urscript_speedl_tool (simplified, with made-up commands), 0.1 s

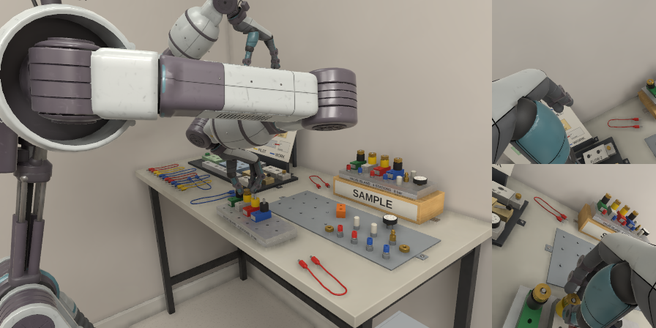R -28 423 1139, 5 100 3, 94 -5 34, 16, tips 21 40 153, 33 75 154, 9 76 154. L 50 46 1351, 0 100 0, -79 0 -62, 119, tips 22 14 152, 30 -130 154, 6 -130 154. Camera 1372, -2 29 96, 100 7 0

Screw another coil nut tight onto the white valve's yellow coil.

right: speedl(in_tool([0.000, 0.000, 0.000, 0.00, -0.14, 1.99]), a=5)
right: rq_move(254)
right: set_thumb([0.000, 0.000, 0.000])
right: set_index([0.000, 0.000, 0.000])
right: set_middle([0.000, 0.000, 0.000])
left: speedl(in_tool([0.000, 0.000, 0.000, 0.00, 0.00, 0.00]), a=5)
left: rq_move(0)
left: set_thumb([0.000, 0.000, 0.000])
left: set_index([0.000, 0.000, 0.000])
left: set_middle([0.000, 0.000, 0.000])
